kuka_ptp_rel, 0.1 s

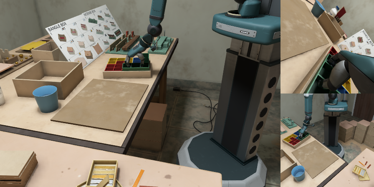R joints 44 56 115 -26 -15, 425 -346 57, -12 -11 -99, 85 -53 -4, 47, tips 15 16 124, 21 77 125, 4 78 126. Torso joints 749. Base. Camera 982 706 555, -42 -76 -49, -87 50 -3

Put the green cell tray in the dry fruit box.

PTP_REL {A1 0.11, A2 0.08, A3 -0.25, A4 0.17, A5 -0.08}
GRIP(32.4)
SET_thumb({thumb_x 0.0, thumb_y -8.0, thumb_z 2.0})
SET_index({index_x 0.3, index_y 5.2, index_z 1.0})
SET_middle({middle_x 0.2, middle_y 3.1, middle_z 0.1})
